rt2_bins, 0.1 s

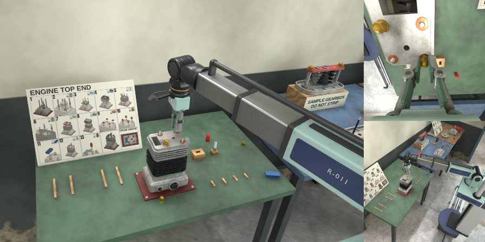R 750 236 232, 0 0 -100, 100 -1 0, 14. Base. Camera -109 606 850, 77 -35 -54, -37 -93 8

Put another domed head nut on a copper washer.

0 128 128 128 128 128 85 235 128 128 128
